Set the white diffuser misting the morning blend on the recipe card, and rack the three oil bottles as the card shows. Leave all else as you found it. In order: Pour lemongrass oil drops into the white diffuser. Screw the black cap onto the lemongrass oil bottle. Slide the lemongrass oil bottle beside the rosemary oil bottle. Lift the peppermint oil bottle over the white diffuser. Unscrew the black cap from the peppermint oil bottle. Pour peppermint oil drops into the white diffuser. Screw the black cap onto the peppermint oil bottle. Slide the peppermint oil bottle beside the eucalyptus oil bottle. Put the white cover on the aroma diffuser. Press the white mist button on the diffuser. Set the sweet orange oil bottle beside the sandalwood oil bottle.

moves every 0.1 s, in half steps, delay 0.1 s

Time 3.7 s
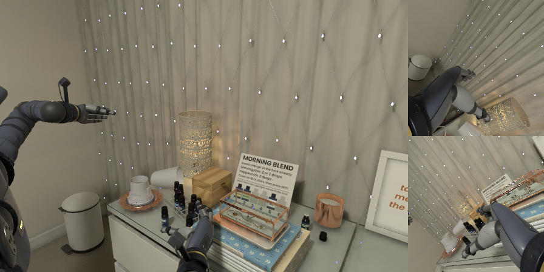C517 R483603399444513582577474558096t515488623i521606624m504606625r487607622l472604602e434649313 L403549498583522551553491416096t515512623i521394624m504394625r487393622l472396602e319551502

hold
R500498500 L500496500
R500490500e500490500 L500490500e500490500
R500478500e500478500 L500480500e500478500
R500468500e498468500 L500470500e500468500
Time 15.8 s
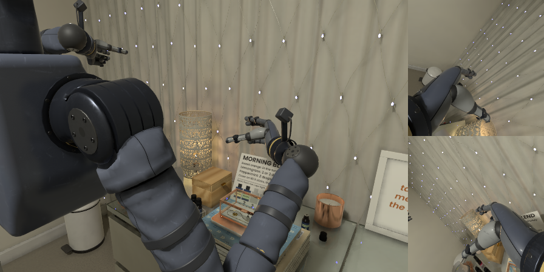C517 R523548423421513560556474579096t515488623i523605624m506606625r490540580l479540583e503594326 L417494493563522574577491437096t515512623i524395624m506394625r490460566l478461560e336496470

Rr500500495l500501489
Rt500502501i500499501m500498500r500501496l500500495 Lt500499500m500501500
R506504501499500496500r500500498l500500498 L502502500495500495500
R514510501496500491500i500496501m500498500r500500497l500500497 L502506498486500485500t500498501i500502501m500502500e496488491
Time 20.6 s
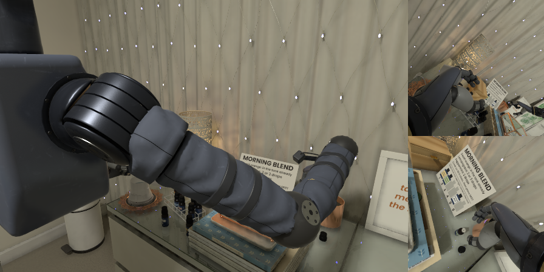C517 R582605428500600500499500600039t515520624i523574625m506574625r490540566l479539559e535567344 L438590459599505484484500401040t515480625i524426625m506425625r490460566l479461560e331544468

R500508500
R498518500
R498532502
R498544502
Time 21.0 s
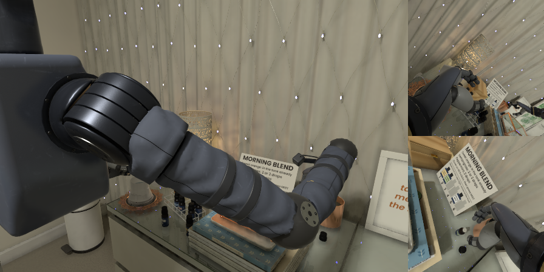C517 R582607428500600500499500600039t515520624i523574625m506574625r490540566l479539559e534567345 L438590459599505484484500401040t515480625i524426625m506425625r490460566l479461560e331544468

R498550500
R498550500
R498542502
R498532500t500504500i500497500m500496500
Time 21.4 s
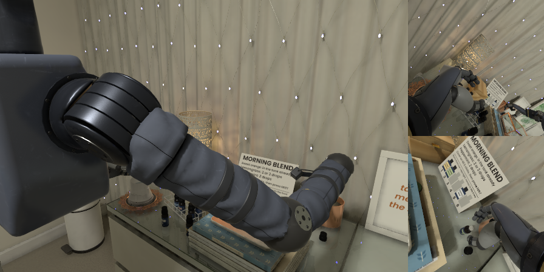C517 R581618429500600500499500600039t515520624i523574625m506574625r490540566l479539559e532570346 L438590459599505484484500401040t515480625i524426625m506425625r490460566l479461560e330544468

R500520500i500496500
R500512500t500504500i500496500m500495500
R500504500t500503500i500496500m500496500
Rt499503500i500496500m500496500
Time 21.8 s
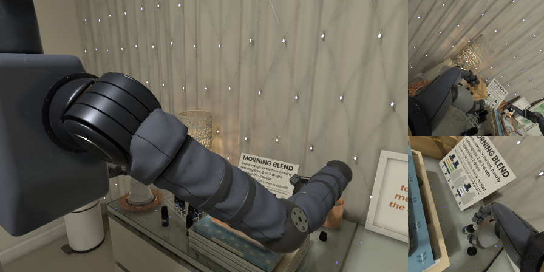C517 R581622429500600500499500600031t516523624i523570625m506570625r490540566l479539559e531571347 L438590459599505484484500401040t515480625i524426625m506425625r490460566l479461560e330544468

Rt499503500i500496500m500496500
R500500500t500503500i500496500m500495500
Rt500503500i500496500m500496500
Rt500504500i500496500m500495500
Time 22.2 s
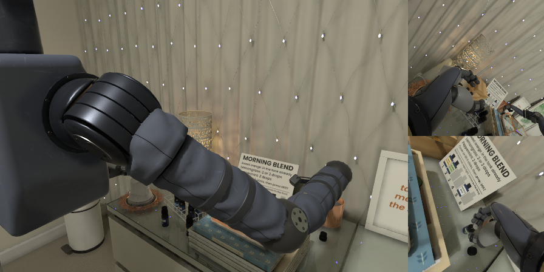C517 R581622429500600500499500600023t515527624i523565625m506564625r490540566l479539559e531572347 L438590459599505484484500401040t515480625i524426625m506425625r490460566l479461560e330544468

Rt500504500i500496500m500495500
Rt500504500i500496500m500495500
Rt500504500i500496500m500495500
Rt500504500i500496500m500495500
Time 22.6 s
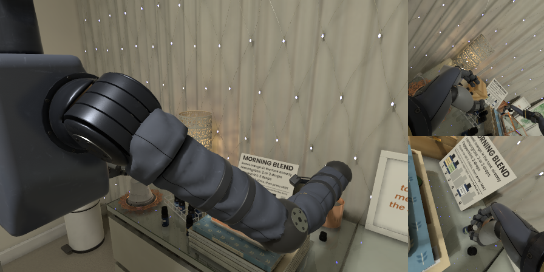C517 R581622429500600500499500600013t515531624i523560625m506559625r490540566l479539559e531572347 L438590459599505484484500401040t515480625i524426625m506425625r490460566l479461560e330544468

Rt500504500i500495500m500495500
Rt500499500i500495500m500501500
Ri500495500
Rt500506498i500499499m500497498
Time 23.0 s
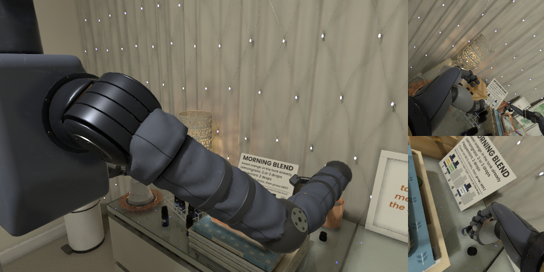C517 R581622429500600500499500600009t515532625i524556626m506556626r490540566l479539559e531572347 L438590459599505484484500401040t515480625i524426625m506425625r490460566l479461560e331544468

Rt501512497i499498498m500494498r500500497l500500498
Rt501509498i499500499m500495499
Ri499498499r500500497l501500497
Rt500508498i499497499m500494498r500500497
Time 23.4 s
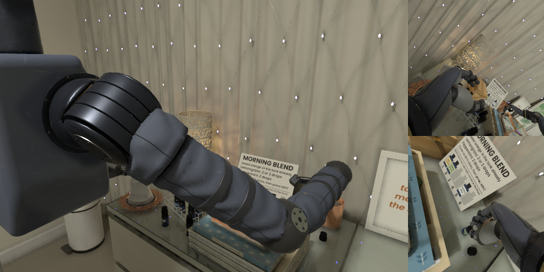C517 R581622429500600500499500600007t516534624i523556625m506556626r490540563l479539558e531572347 L438590459599505484484500401040t515480625i524426625m506425625r490460566l479461560e331544468

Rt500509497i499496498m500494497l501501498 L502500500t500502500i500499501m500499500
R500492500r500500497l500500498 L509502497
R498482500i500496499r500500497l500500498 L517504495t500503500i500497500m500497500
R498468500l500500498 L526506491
